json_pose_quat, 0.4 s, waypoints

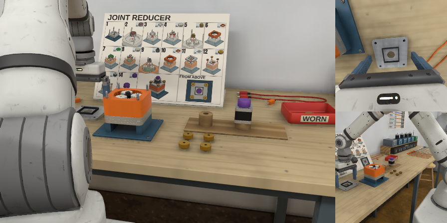R 576 203 31, 0 0 -100, 0 100 0, 110. Base. Camera -222 -220 334, 91 21 -35, 22 -97 -1
{"arm": {"position": [0.576, 0.203, 0.031], "rotation": [0.002, 0.000, -1.000, -0.001], "gripper": 0.110}, "base": [0.000, 0.000, 0.000]}

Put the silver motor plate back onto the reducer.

{"arm": {"position": [0.575, 0.201, 0.013]}}
